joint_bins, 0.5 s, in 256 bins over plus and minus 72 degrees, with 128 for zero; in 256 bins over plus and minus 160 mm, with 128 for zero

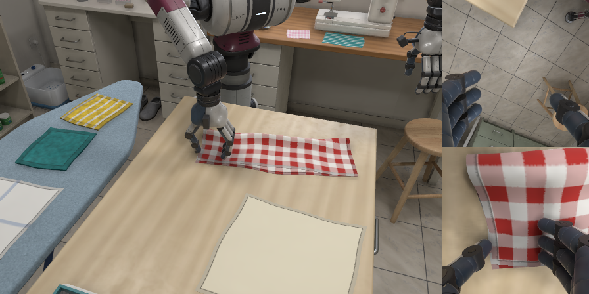R joints 150 33 11 98 137 46 141, 573 -358 18, 2 2 -100, 55 83 3, 55, tips 0 -38 145, 23 35 147, 0 35 147, -23 35 146. L joints 119 24 81 55 -77 -97 10, 705 216 154, 0 0 -100, -93 36 0, 83, tips 0 51 145, 23 -50 147, 0 -50 146, -23 -50 146. Torso joints 150. Camera 1321 -705 660, -71 35 -61, 45 89 0

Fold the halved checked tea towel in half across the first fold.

128 127 129 127 129 129 129 90 128 131 128 128 123 128 128 123 128 128 123 128 128 128 128 128 128 128 128 168 128 128 128 128 128 128 128 128 128 128 128 128 128
